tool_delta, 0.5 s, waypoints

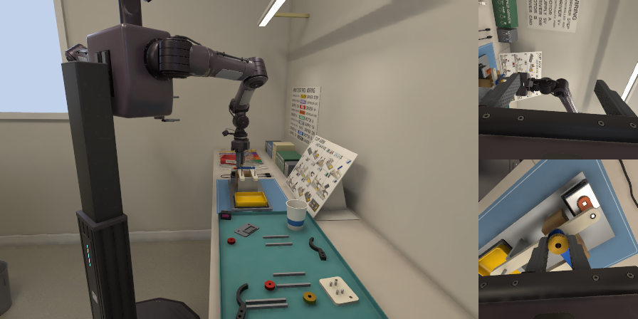R 9 357 1264, 0 100 0, 42 0 91, 29. L -335 108 1447, 100 0 4, 0 -100 0, 110. Base. Camera 1349, 0 26 97, 100 -2 0

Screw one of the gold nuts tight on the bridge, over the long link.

R500500502500500549494 L500500500 B500500500
